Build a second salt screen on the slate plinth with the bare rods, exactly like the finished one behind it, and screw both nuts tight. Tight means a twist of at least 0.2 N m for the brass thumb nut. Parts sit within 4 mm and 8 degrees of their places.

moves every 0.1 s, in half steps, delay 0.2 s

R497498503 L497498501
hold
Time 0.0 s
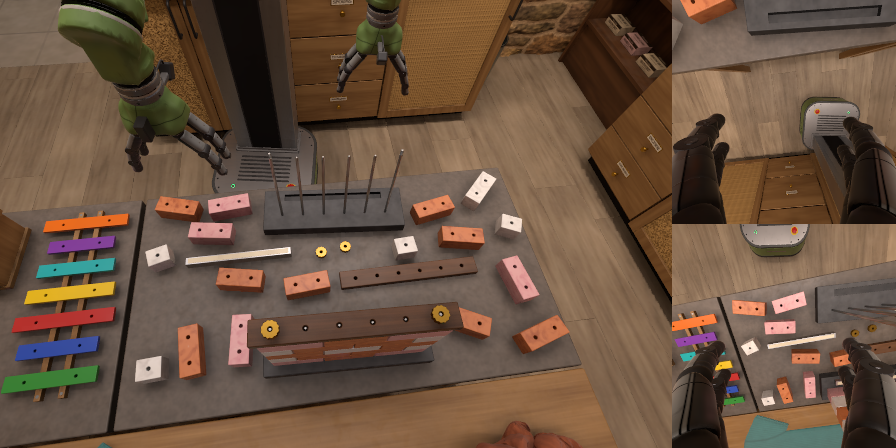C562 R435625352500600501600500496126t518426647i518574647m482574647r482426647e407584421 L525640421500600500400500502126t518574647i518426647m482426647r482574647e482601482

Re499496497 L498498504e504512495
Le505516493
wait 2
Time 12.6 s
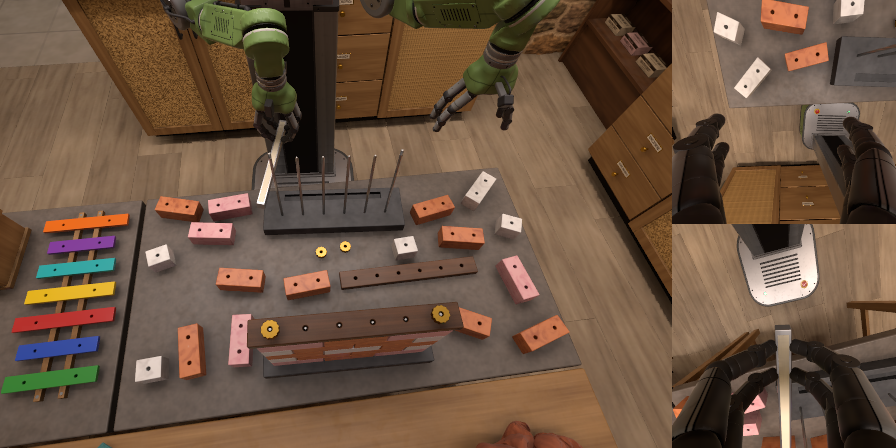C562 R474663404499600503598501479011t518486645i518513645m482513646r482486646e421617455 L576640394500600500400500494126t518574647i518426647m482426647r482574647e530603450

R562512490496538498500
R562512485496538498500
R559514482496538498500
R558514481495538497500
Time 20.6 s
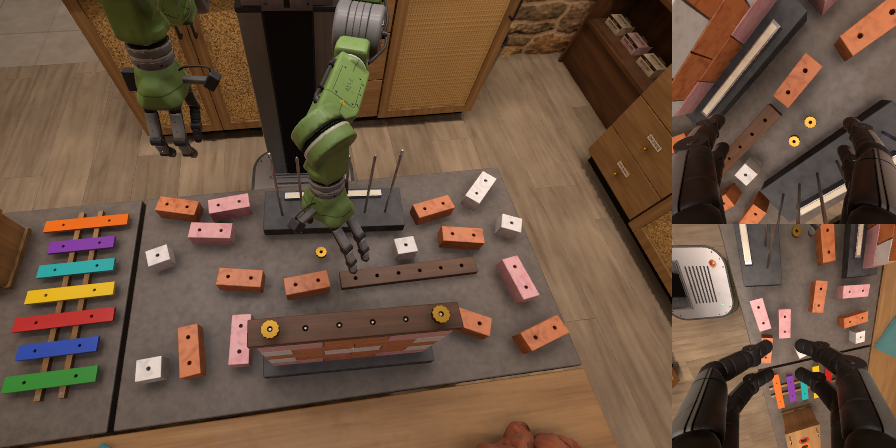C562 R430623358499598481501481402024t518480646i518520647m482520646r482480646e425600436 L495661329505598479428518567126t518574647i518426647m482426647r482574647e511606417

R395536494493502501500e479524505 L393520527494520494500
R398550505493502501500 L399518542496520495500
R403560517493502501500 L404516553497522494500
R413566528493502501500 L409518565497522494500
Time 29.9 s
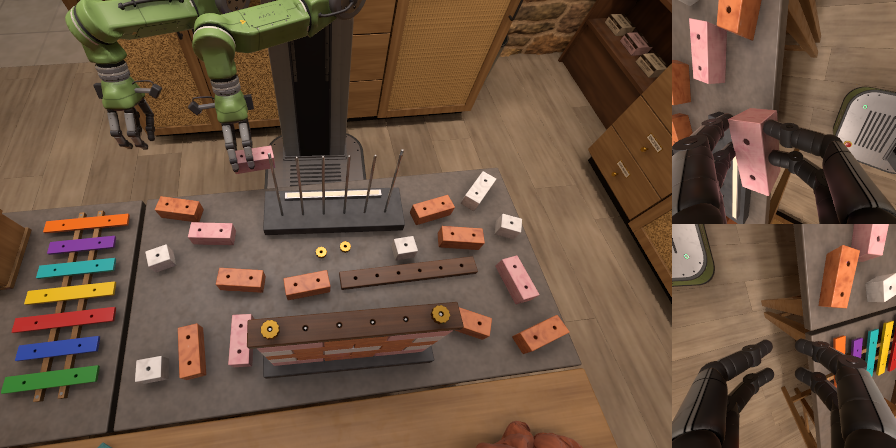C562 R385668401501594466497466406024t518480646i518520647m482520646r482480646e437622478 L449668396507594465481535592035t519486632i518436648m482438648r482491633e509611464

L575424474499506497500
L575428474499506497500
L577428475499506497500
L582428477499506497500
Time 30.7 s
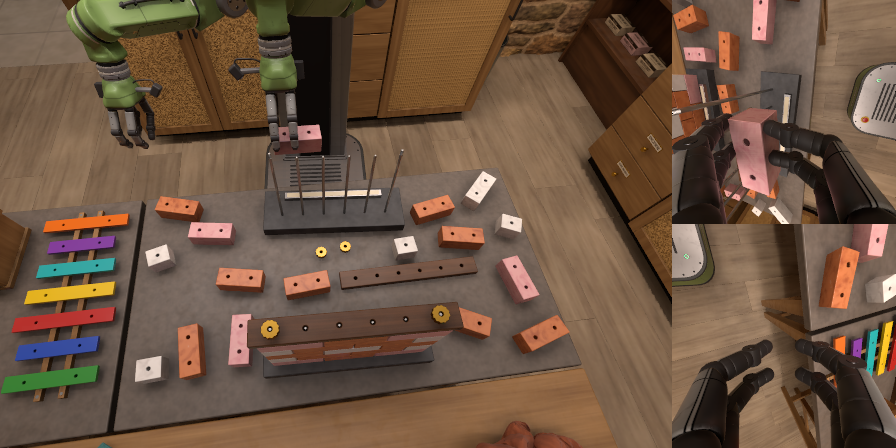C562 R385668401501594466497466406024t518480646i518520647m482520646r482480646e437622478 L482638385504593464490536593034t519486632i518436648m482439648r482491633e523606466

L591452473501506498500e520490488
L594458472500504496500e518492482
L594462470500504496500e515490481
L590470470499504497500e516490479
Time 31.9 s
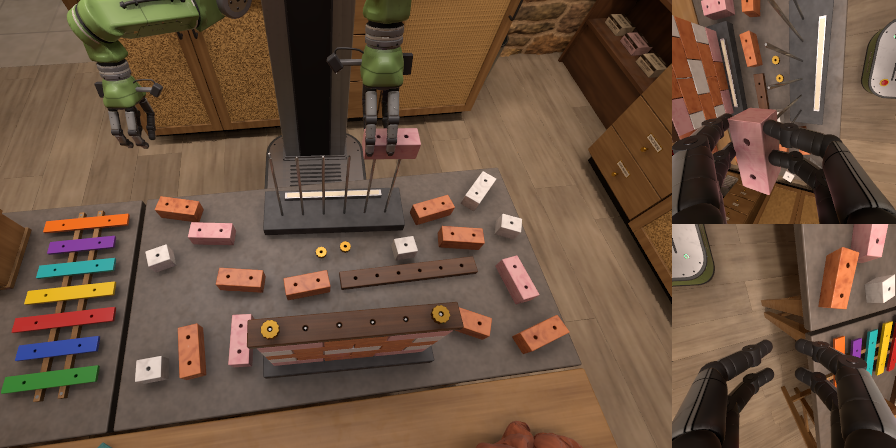C562 R386667401501594466498466406024t518480646i518520647m482520646r482480646e437622478 L523624371503594466500534594034t519486632i518436648m482439648r482491633e531603459

hold
L503494504499500497500
L504492505502500496500
L503494504502500496500
L501498503
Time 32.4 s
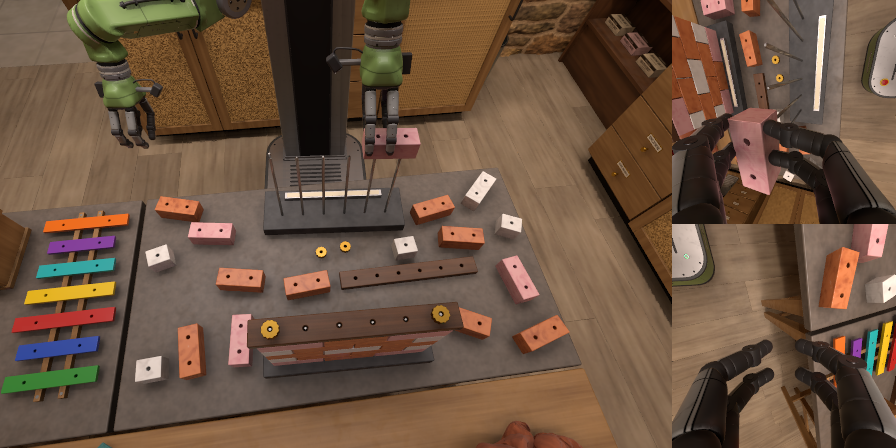C562 R386667401501594466498466406024t518480646i518520647m482520646r482480646e437622478 L523624371504594466500534594034t519486632i518436648m482439648r482491633e531602459

L501506503
L503512504
L503514504
L501516503
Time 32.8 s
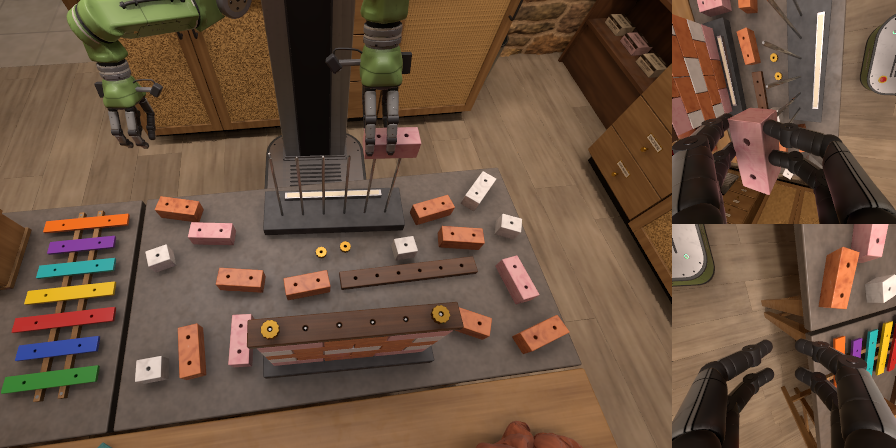C562 R386668401501594466497466406024t518480646i518520647m482520646r482480646e437622478 L523625371505594467501533594034t519486632i518436648m482439648r482491633e531603459

L501514503
L502512501
hold
L501500503
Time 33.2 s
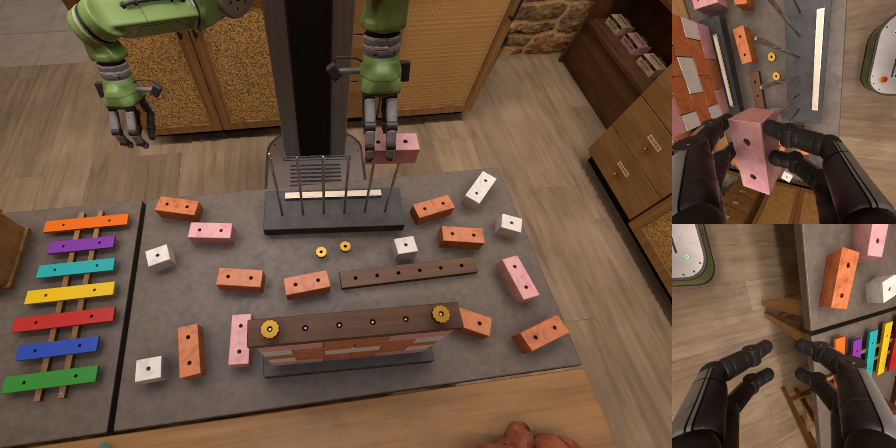C562 R386667401501594466497466406024t518480646i518520647m482520646r482480646e437622478 L523629371505594467501533594034t519486632i518436648m482439648r482491633e531604460

hold
hold
L499506502
L499518502499502497500
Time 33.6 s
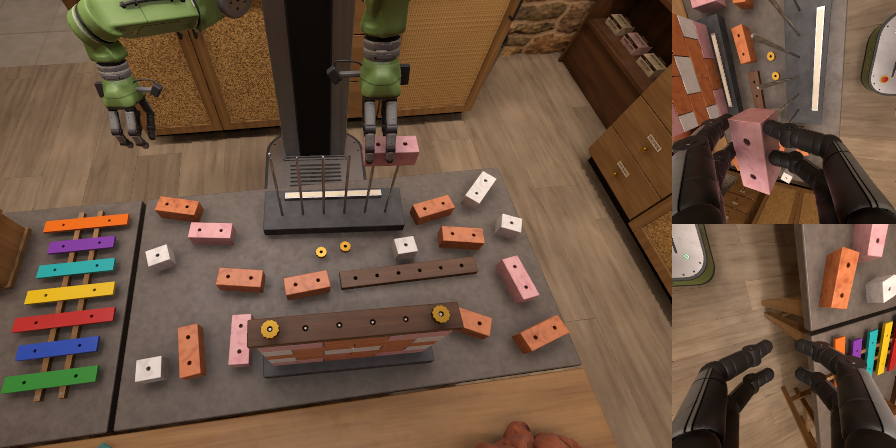C562 R386667401501594466497466406024t518480646i518520647m482520646r482480646e437622478 L524630371505594467501533594034t519486632i518436648m482439648r482491633e531605460

L499530502
L501540503
L501564503
L503588504
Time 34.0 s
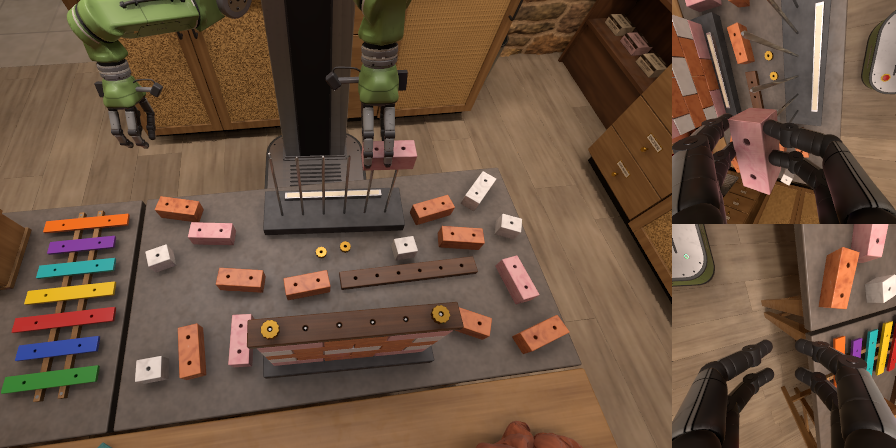C562 R386667401501594466497466406024t518480646i518520647m482520646r482480646e437622478 L523635371506594467502533594034t519486632i518436648m482439648r482491633e532607461

L501600503
L501602503
L498600504
L498596504
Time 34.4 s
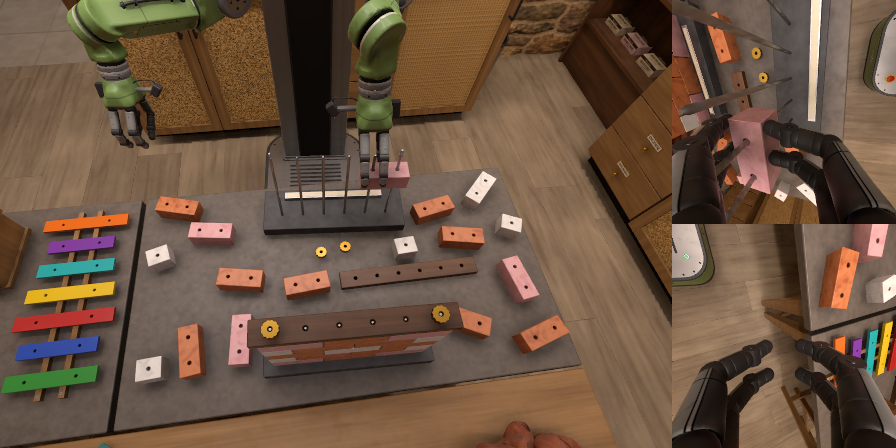C562 R386667401501594466497466406024t518480646i518520647m482520646r482480646e437622478 L523654371506594467502533595034t519486632i518436648m482439648r482491633e532615465

L501584503
L501570503
L501550503
L501532503
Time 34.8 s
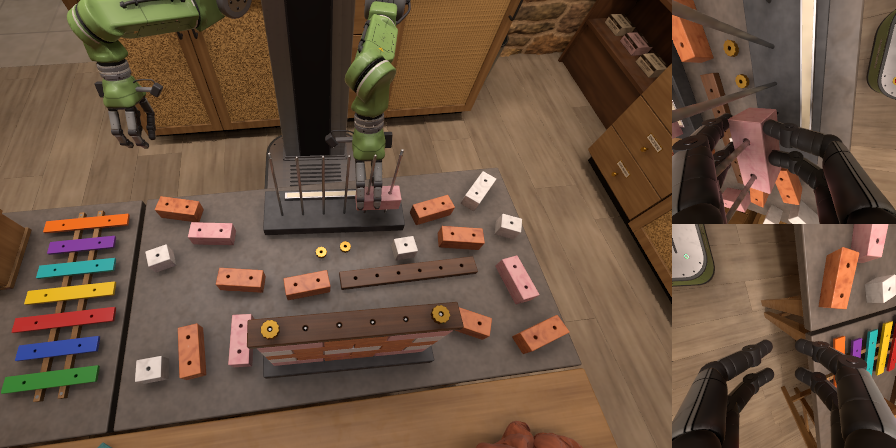C562 R386667401501594466498466406024t518480646i518520647m482520646r482480646e437622478 L523674371506594467502532595034t519486632i518436648m482439648r482491633e533619467

L502518501
L502510501
hold
hold
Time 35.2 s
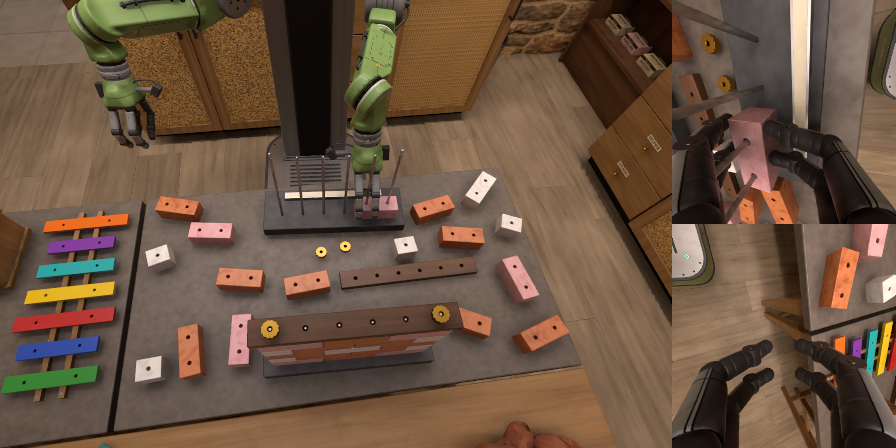C562 R386667401501594466497466406024t518480646i518520647m482520646r482480646e437622478 L523681371506594467502533594034t519486632i518436648m482439648r482491632e533620467

hold
Lt500509507i500503502m500502502r500500501
Lt500514510i500505503m500505503
Lt500518512
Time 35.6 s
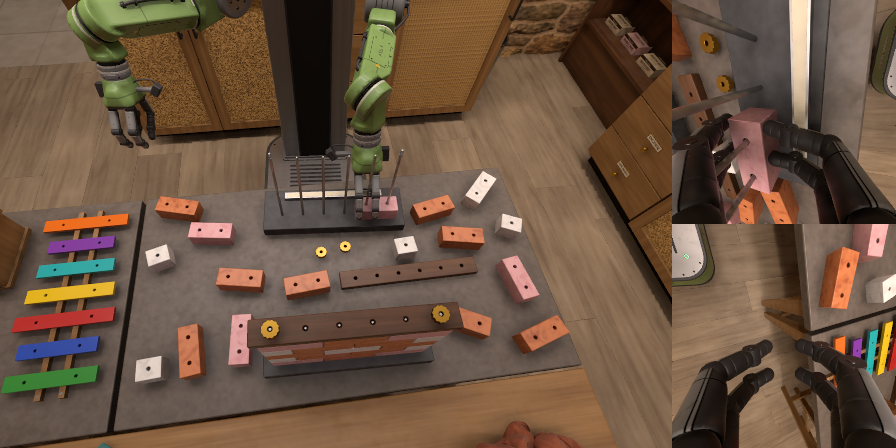C562 R386667401501594466497466406024t518480646i518520647m482520646r482480646e437622478 L523681371506594467502533594036t519487633i518435648m482438649r482491632e533620467

Lt500507505i500505503m500506503r500498499
Lt500495497m500503502r500496497
Lt500490494i500501501m500500501r500495496
hold
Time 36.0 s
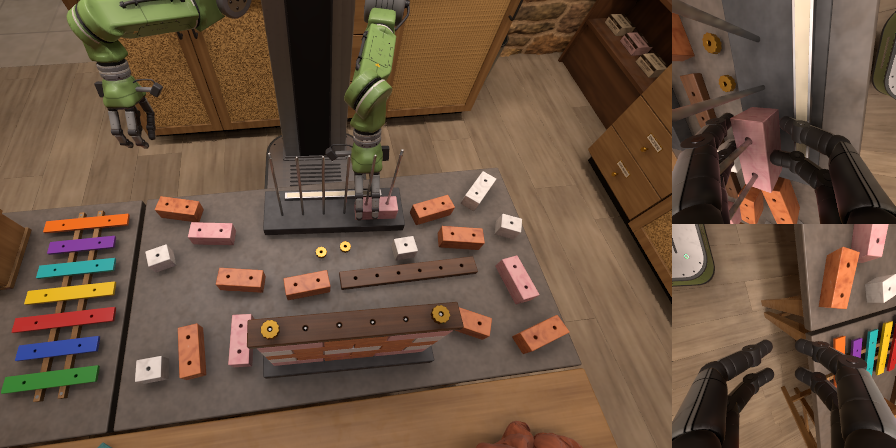C562 R386667401501594466497466406024t518480646i518520647m482520646r482480646e437622478 L523681371506594466502534594048t519499642i518436650m482439651r482493633e533620467

hold
Lt500498498i500491497m500489496r500498499
Lt500499499i500487495m500485495
Li500486494m500485494r500498499
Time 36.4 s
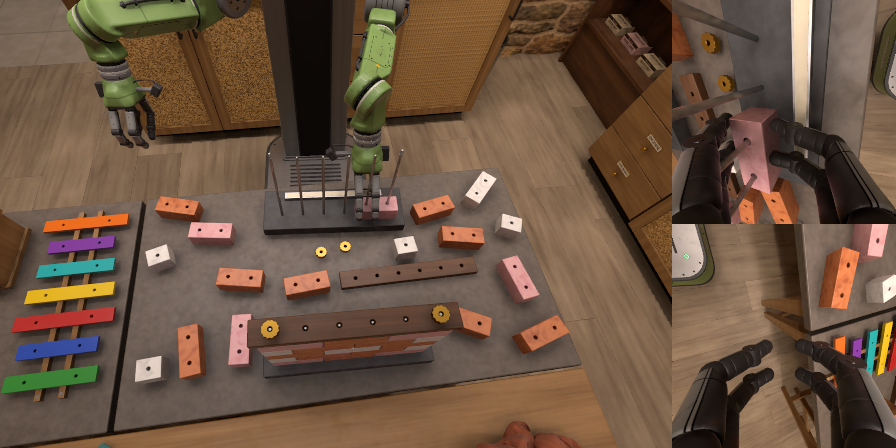C562 R386667401501594466497466406024t518480646i518520647m482520646r482480646e437622478 L523681371506594466502534594044t519492637i518432649m482435650r482491632e533620468

L500500500502500501500i500496498m500495498r500498500
Li500503501m500502501
Li500506503m500505502r500499501
L502498501
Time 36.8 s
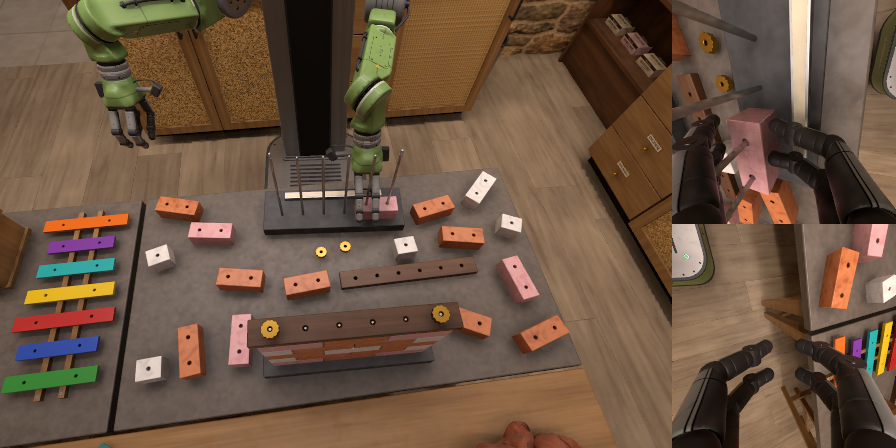C562 R386667401501594466497466406024t518480646i518520647m482520646r482480646e437622478 L523682371506594467501533594053t519491636i518423645m482423646r482490632e533620467

L502488501
L502474501t500499498
L502458501t500498498i500501500r500500498
L501450503t500501500r500500497
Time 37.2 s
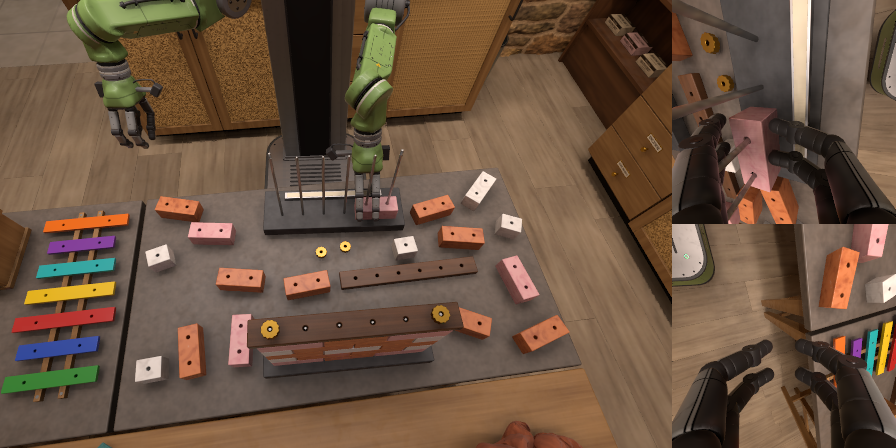C562 R386668401501594466497466406024t518480646i518520647m482520646r482480646e437622478 L523679371506594467501533594048t519491636i518427648m482427648r482491634e533620467

L500462509t500501502
L499476520i500499499r500501500
L497484537t500500501m500499499r500501501
L495492556t500500499r500501502
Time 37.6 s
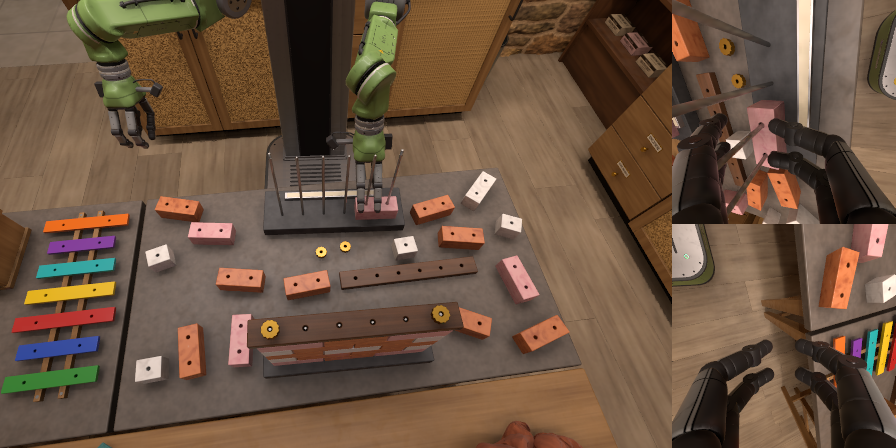C562 R386667401501594466497466406024t518480646i518520647m482520646r482480646e437622478 L523671373506594467502533594048t519491637i518428648m482427648r482491631e533618469

Re500498500 L497496571i500499499e510508564
L497496580
L494496576i500499500
L495498565
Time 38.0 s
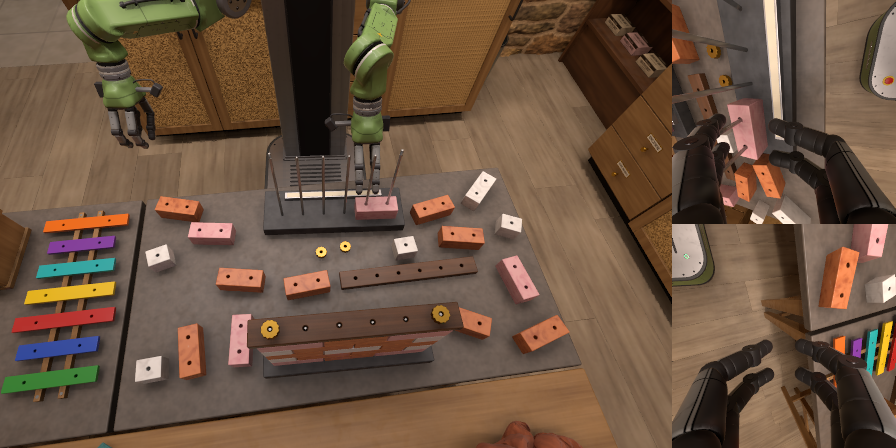C562 R386668401501594466497466406024t518480646i518520647m482520646r482480646e437622478 L522670387506594467502533594049t519491636i518427646m482426647r482492633e535619482

L496500538
hold
hold
hold
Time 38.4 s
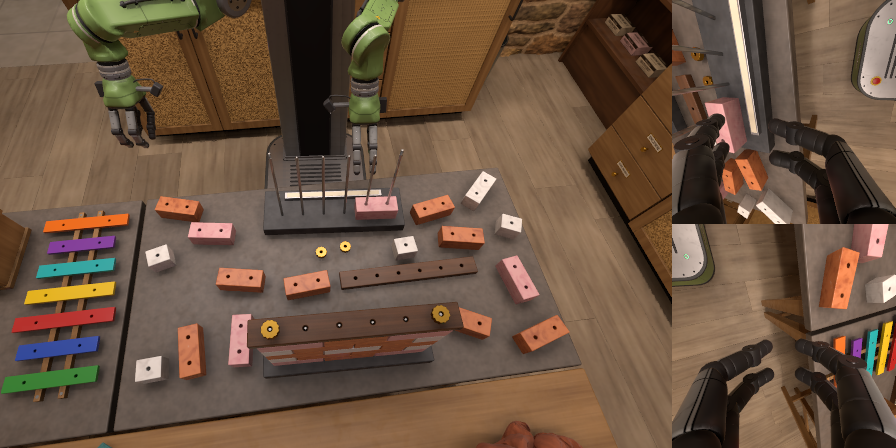C562 R386667401501594466497466406024t518480646i518520647m482520646r482480646e437622478 L522670396506594467501533594050t519491636i518426647m482426647r482492633e537618490

hold
hold
L527494492501490503500
L556488480503478504500
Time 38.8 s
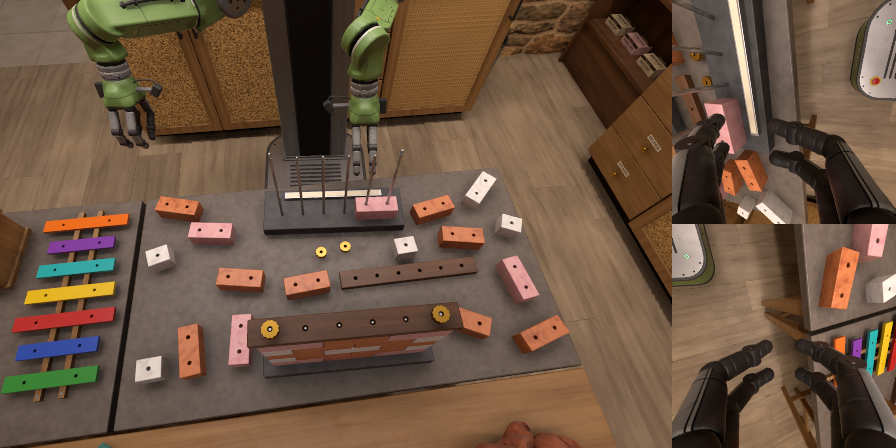C562 R386667401501594466497466406024t518480646i518520647m482520646r482480646e437622478 L522670395506594467501533594050t519491636i518426647m482426647r482492633e537618490

L571484472503472504500
L572484470502472505500
L572488466500470504500
L573492464501472503500
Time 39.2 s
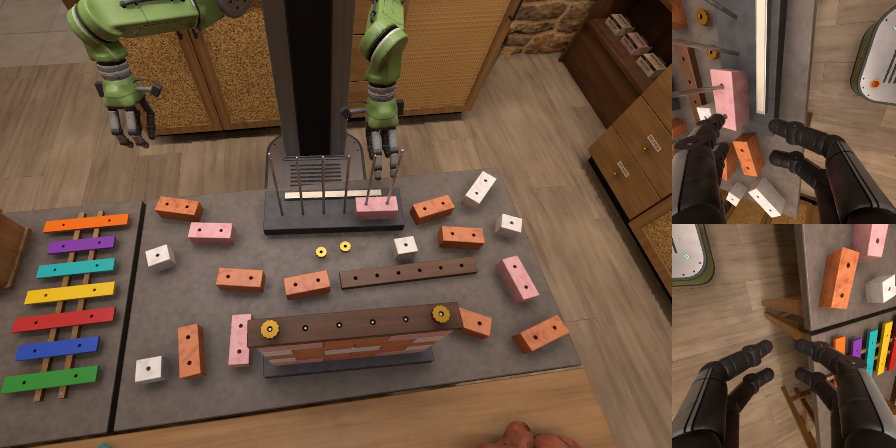C562 R386667401501594466497466406024t518480646i518520647m482520646r482480646e437622478 L535667390508595470483531594050t519491636i518426647m482426647r482492633e535618484

L577496457499480502500
L580500454
L585500463495498497500
L587496476493500496500
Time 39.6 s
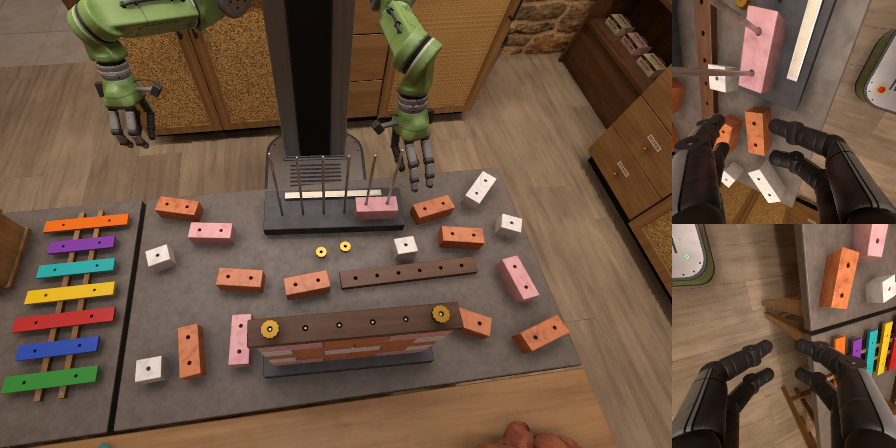C562 R386667401501594466497466406024t518480646i518520647m482520646r482480646e437622478 L551667380510595472469530590050t519491636i518426647m482426647r482492633e536617473

L578494489494500499500
L563494497494500499500
L534496500
L511498501
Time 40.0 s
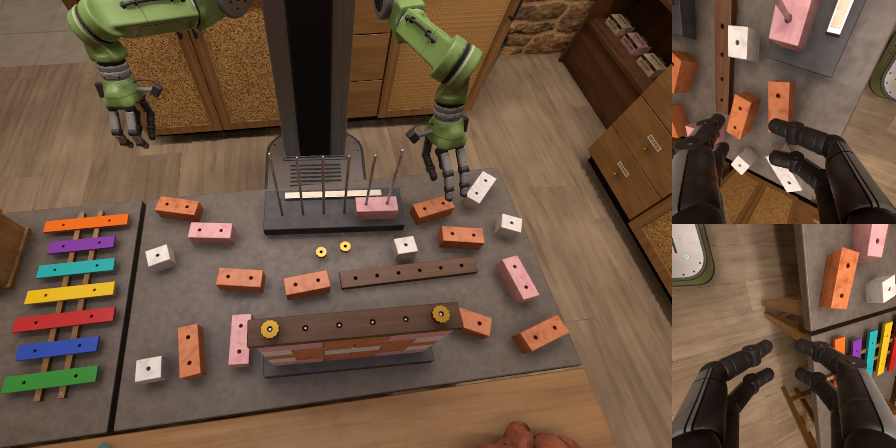C562 R386667401501594466498466406024t518480646i518520647m482520646r482480646e437622478 L568666376510594468469534589050t519491636i518426647m482426647r482492633e540617469

hold
hold
hold
hold
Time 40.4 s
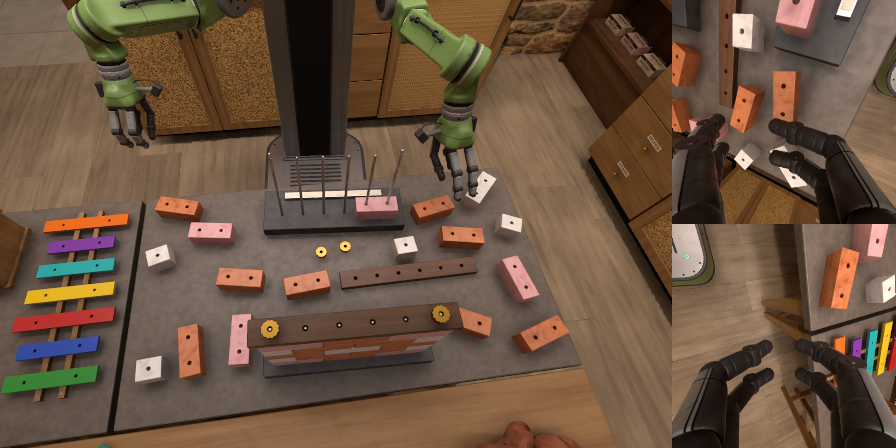C562 R386667401501594466497466406024t518480646i518520647m482520646r482480646e437622478 L569666376511594467469534589050t519491636i518426647m482426647r482492633e540617469

R501504503e500498500 L501502503e501510498
R501516503e500516500 L501516503e501524498
R499532502e500536500 L501534503e500536500
R499546502e500548500 L499546502e501546498
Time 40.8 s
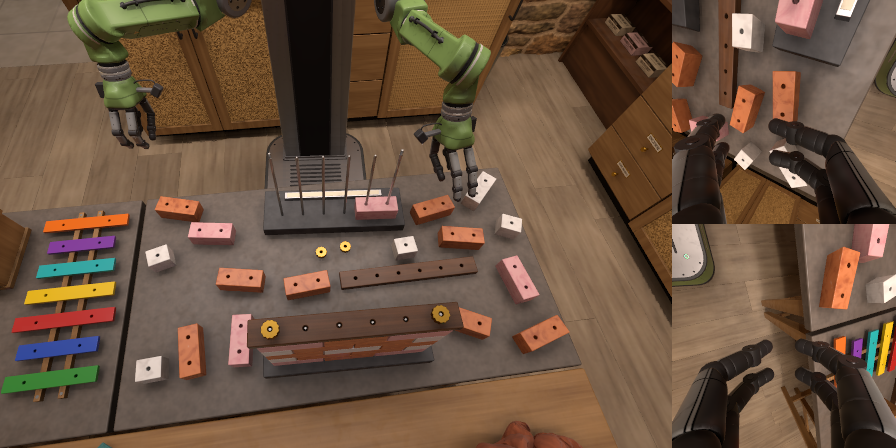C562 R386669401501594466497466406024t518480646i518520647m482520646r482480646e437623478 L569667376511594467469535589050t519491636i518426647m482426647r482492633e540620469

R500548500e500550500 L500546500e501550498
R501542503e500546500 L500540500e501544498
R501528503e500530500 L501528503e500528500
Re500510500 L500512504e500512500
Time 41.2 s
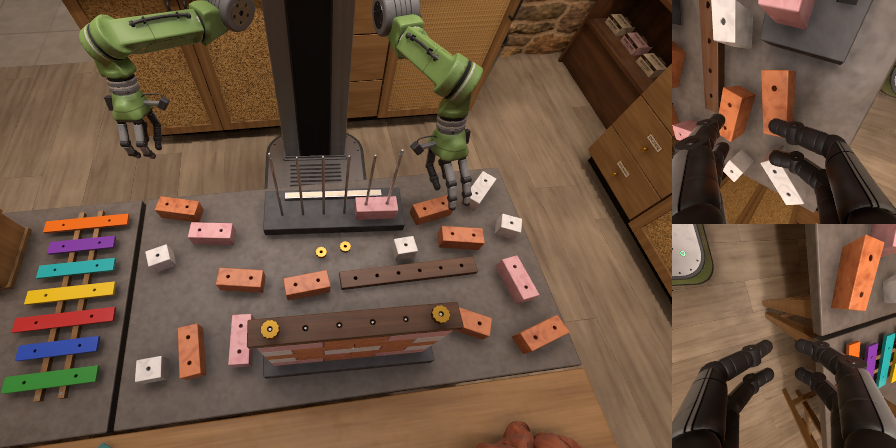C562 R386679401501594466498466406024t518480646i518520647m482520646r482480646e437633478 L569677376511594467469534589050t519491636i518426647m482426647r482492633e540630469

Le500502500
hold
hold
hold
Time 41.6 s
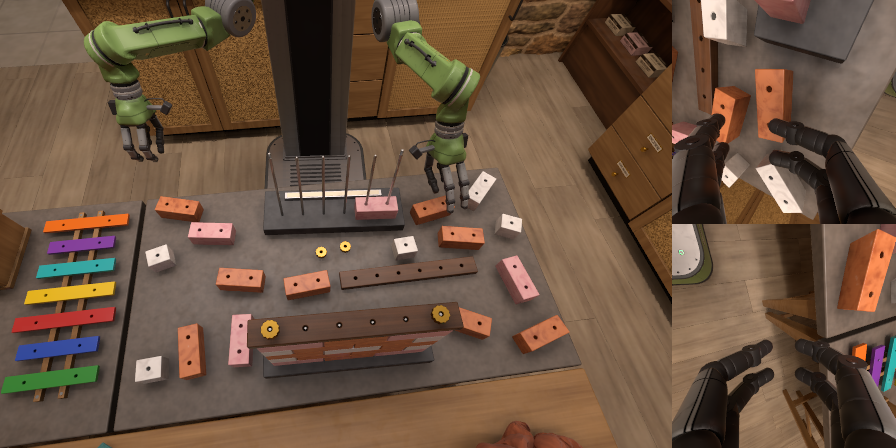C562 R386681401501594466497466406024t518480646i518520647m482520646r482480646e437635478 L569679376511594467469535589050t519491636i518426647m482426647r482492633e540631469

Lt500506505i500500499m500501499r500504504
hold
Li500501500m500502500r500504505
Li500503500m500504500r500503503
Li500504500r500502502
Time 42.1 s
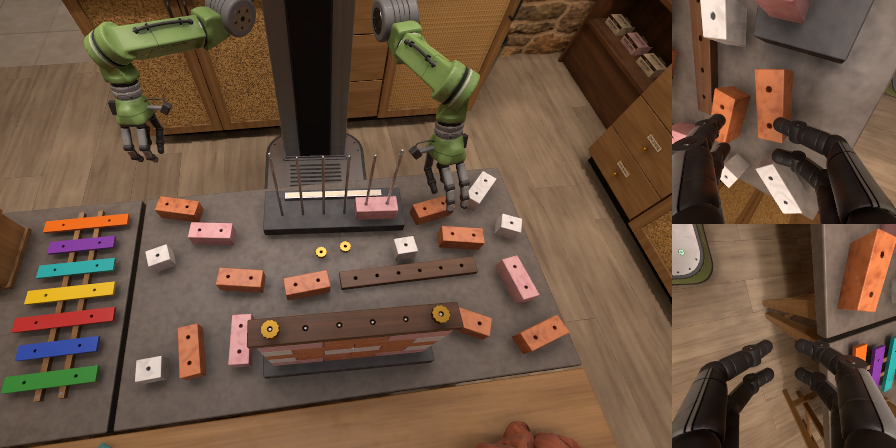C562 R386681401501594466497466406024t518480646i518520647m482520646r482480646e437635478 L569679376511594467469535589054t519497641i518427646m482429646r482496638e540631469

hold
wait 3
L499512502
L501522503501500498500
L501528503
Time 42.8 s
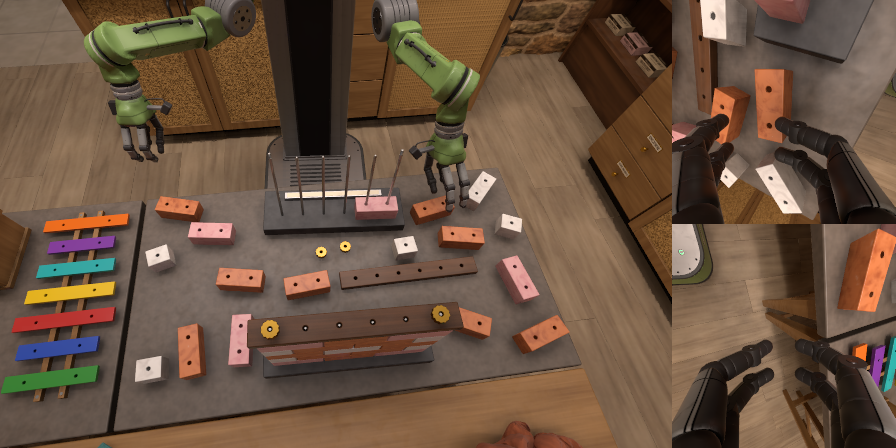C562 R386681401501594466497466406024t518480646i518520647m482520646r482480646e437635478 L569680376511594467469535589051t519497641i518430646m482432646r482497639e540631469

L502528501
L502532501
L500532500
L499528502
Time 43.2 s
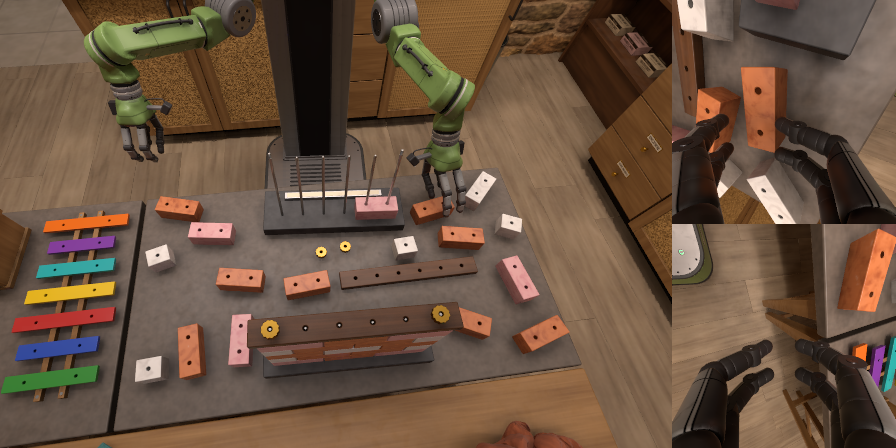C562 R386681401501594466497466406024t518480646i518520647m482520646r482480646e437635478 L569686376512594468469534589051t519497641i518431646m482432646r482497639e540633469

L499518502
hold
hold
L501498503
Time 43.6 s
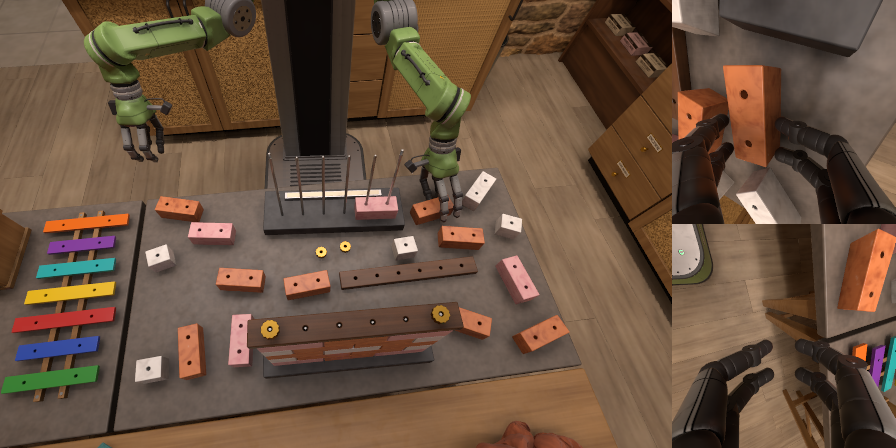C562 R386681401501594466497466406024t518480646i518520647m482520646r482480646e437635478 L569691376512594468469534589051t519497641i518431646m482432646r482497639e539634470

hold
Lt500491493i500505501m500506501r500494495
Lt500484486i500515503m500515503r500491493
Lt500496497i500515503m500515503r500491493
Lt500497498i500515502m500515502r500494494
Lt500488490i500515502m500515502r500492493
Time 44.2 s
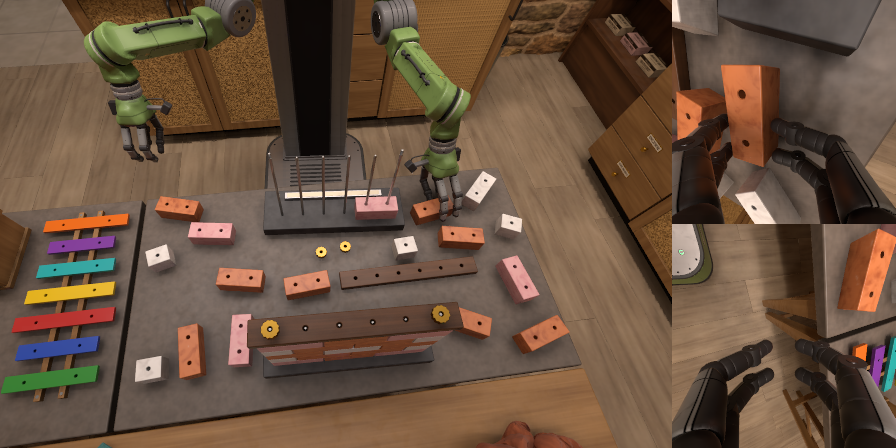C562 R386681401501594466497466406024t518480646i518520647m482520646r482480646e437635478 L569691376512594468470534589037t519489634i518437647m482438647r482492634e539634470

Lt500485487i500515502m500513502r500491492
Lm500512502
Lt500488490i500516502m500513502r500492494
Lm500514502
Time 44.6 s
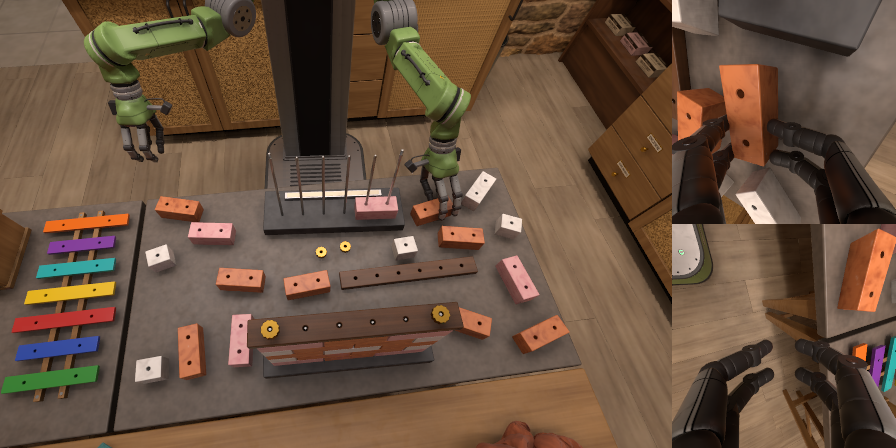C562 R386681401501594466497466406024t518480646i518520647m482520646r482480646e437635478 L569691376512594468470534589035t519489634i518438647m482439647r482492633e539634470

Li500515502r500493495
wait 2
L500490500
L502480501
L502464501
L501454503
L498442504
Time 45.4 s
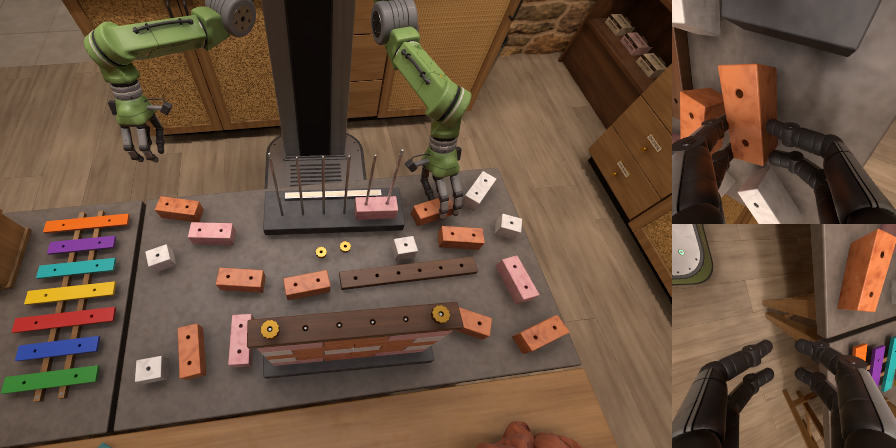C562 R386681401501594466498466406024t518480646i518520647m482520646r482480646e437635478 L569688376512594468470534589035t519488634i518438647m482439647r482491633e540633470

L498442504
L498462504
L499484502
hold
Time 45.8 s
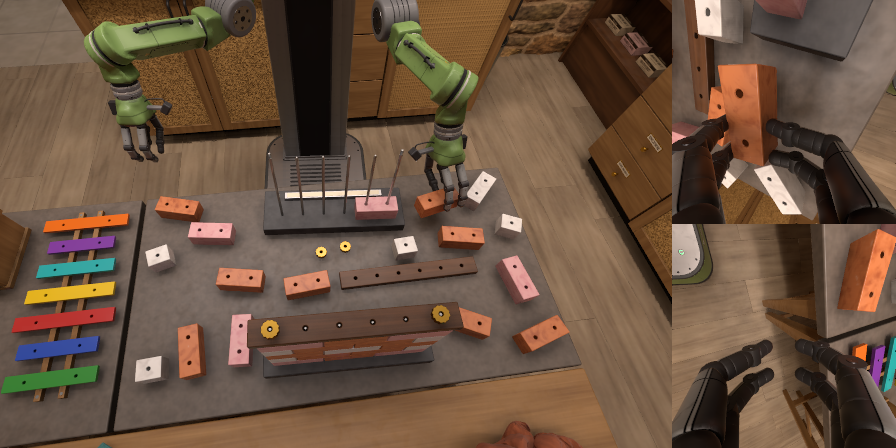C562 R386681401501594466497466406024t518480646i518520647m482520646r482480646e437635478 L569678377512594468470534589035t519488634i518438647m482439647r482491633e540630469

hold
L495474484
L488450462
L486444436499504502500
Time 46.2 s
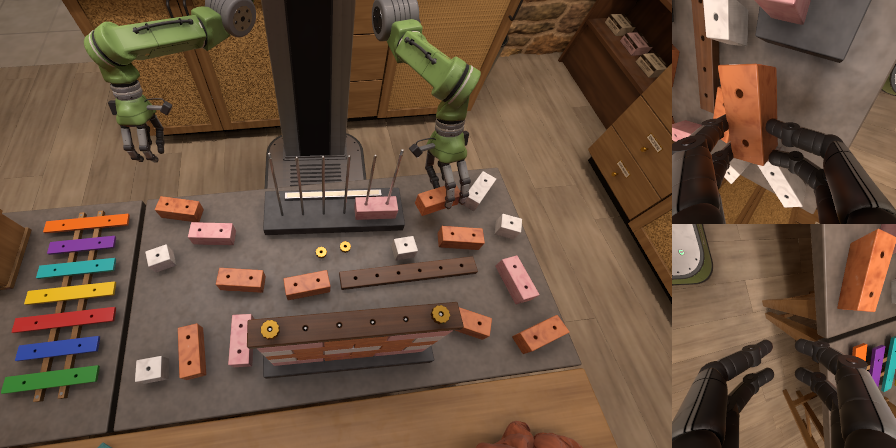C562 R386681401501594466498466406024t518480646i518520647m482520646r482480646e437635478 L569677376512594468469534589035t519488634i518438647m482439647r482491633e540630468

L485454420501508503500
L483458408500510500500
L479460406500510500500
L474454412499510502500
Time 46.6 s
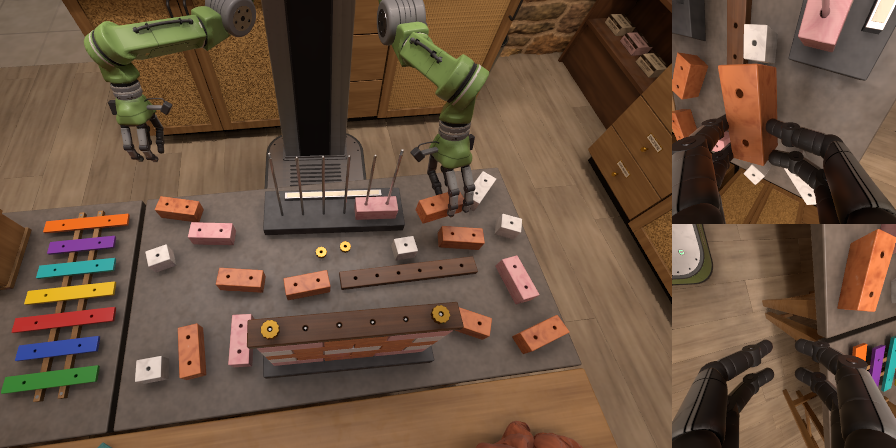C562 R386681401501594466497466406024t518480646i518520647m482520646r482480646e437635478 L566667361510594469473533590035t519488634i518438647m482439647r482491633e543623451

L467444422499510502500
L452432441497512501500
L443424463497512501500
L435418491497510501500e479470480
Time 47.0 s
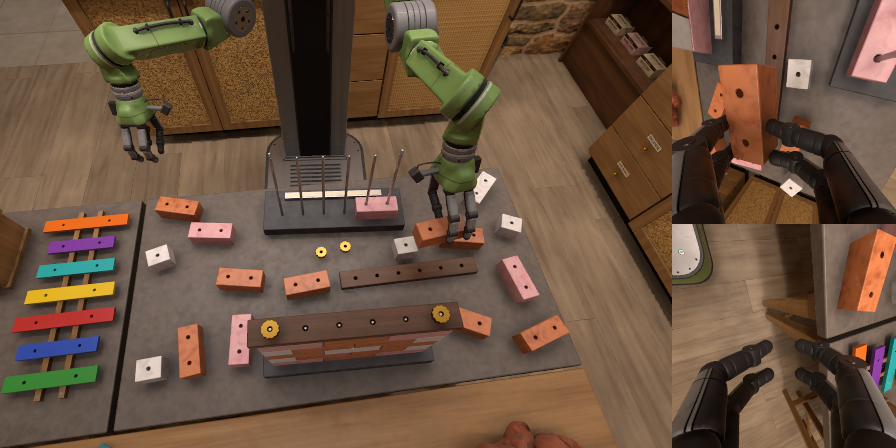C562 R386681401501594466498466406024t518480646i518520647m482520646r482480646e437635478 L560657343507595470479531593035t519488634i518438647m482439647r482491633e543613435

L433416512499510502500e477478492
L436418532500512500500
L439422543500512500500
L438428553499510502500
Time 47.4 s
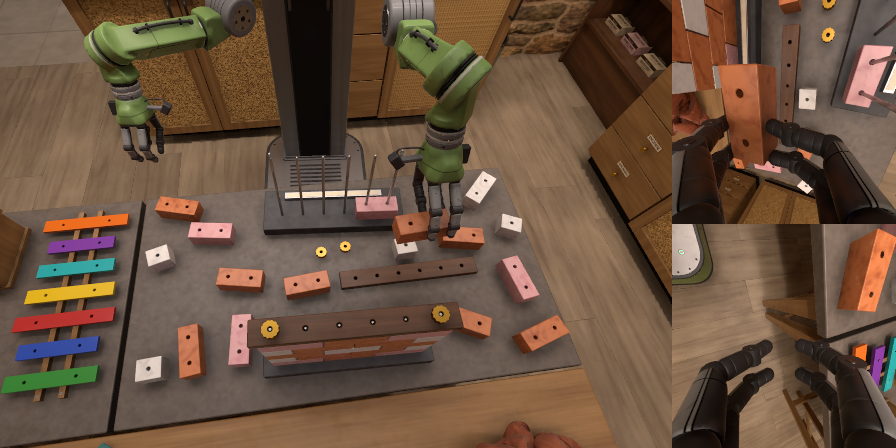C562 R386681401501594466498466406024t518480646i518520647m482520646r482480646e437634478 L546640341505595469487532594035t519488634i518438647m482439647r482491633e538608433

L437434560501510503500
L434440560501508503500
L431446559502506501500
L427460561502504501500
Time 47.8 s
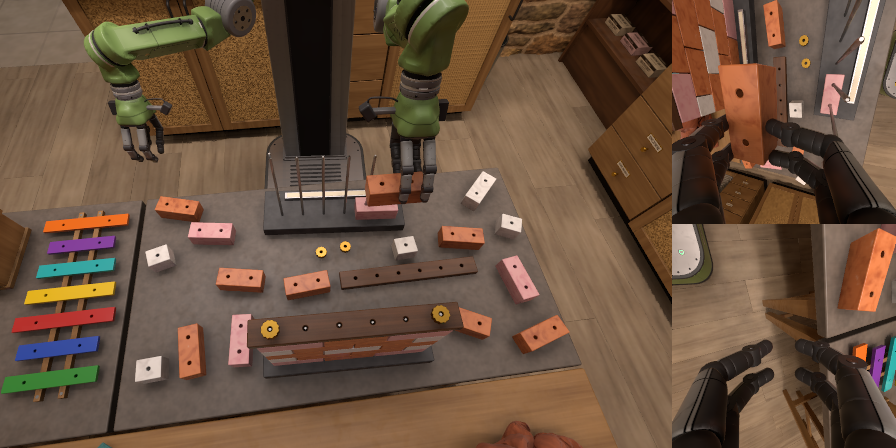C562 R386681401501594466497466406024t518480646i518520647m482520646r482480646e437634478 L532625352502595468495532594035t519488634i518438647m482439647r482491633e533604441

L426476563e475496539
L435506556e481514537
Re498502499 L449532546e487528534
Re498496499 L468540531e494530529
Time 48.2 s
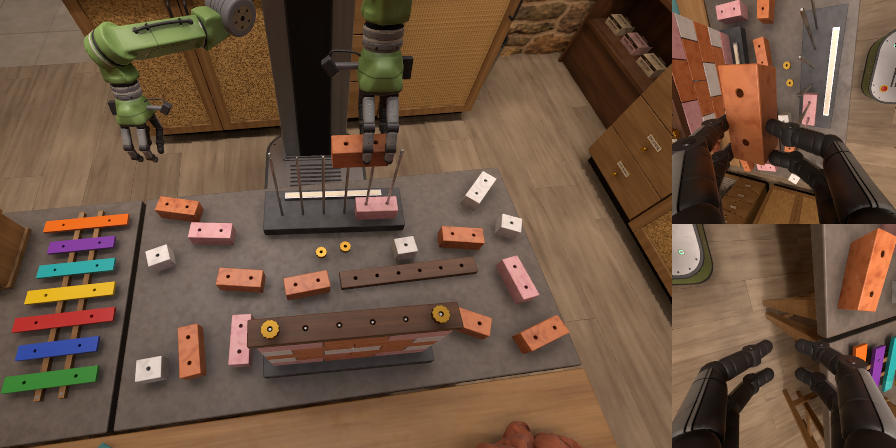C562 R386681401501594466497466406024t518480646i518520647m482520646r482480646e437635478 L517618365501595467497533594034t519488634i518438647m482439647r482491633e528603449

L484532518499500502500
L493518510
hold
hold
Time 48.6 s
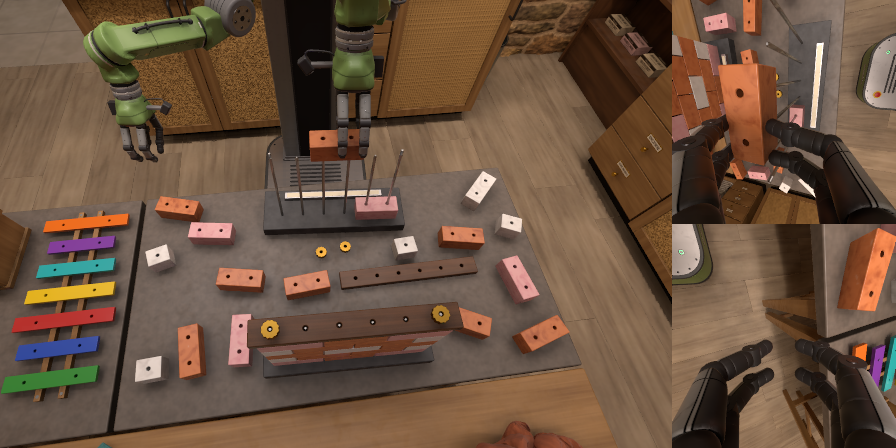C562 R386681401501594466498466406024t518480646i518520647m482520646r482480646e437634478 L510626370501595468497532595034t519488634i518438647m482439647r482491633e527608453

hold
hold
L503496504502500501500
L504496505504500502500
L504502502
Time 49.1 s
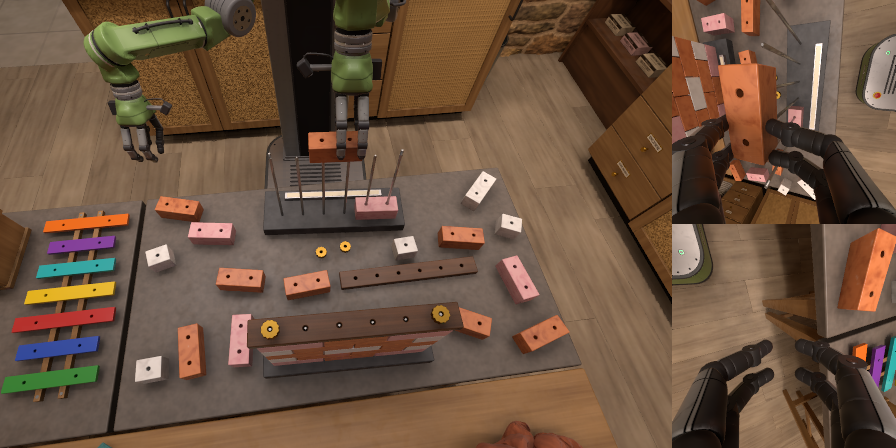C562 R386681401501594466497466406024t518480646i518520647m482520646r482480646e437634478 L510627371501595469497531595034t519488634i518438647m482439647r482491633e527608453

L502508501
L501510503
L501510503
hold
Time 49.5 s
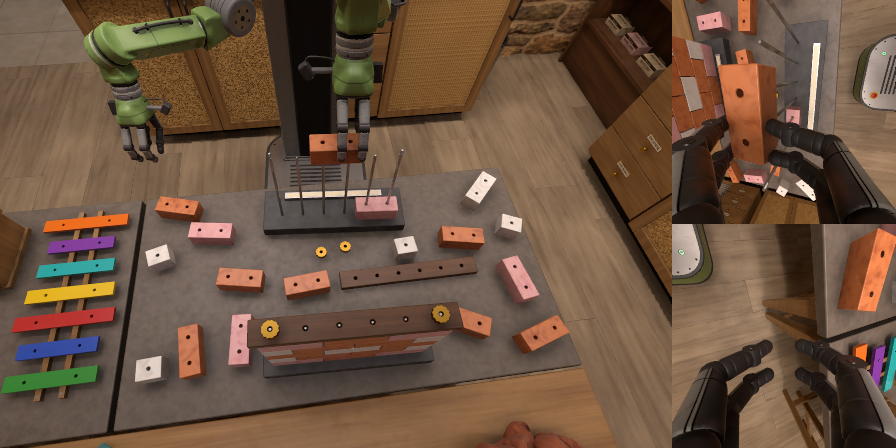C562 R386681401501594466497466406024t518480646i518520647m482520646r482480646e437634478 L510629370501595470496530595034t519488634i518438647m482439647r482491633e527608453

L501498503
hold
hold
L501508503499502502500
L503520504
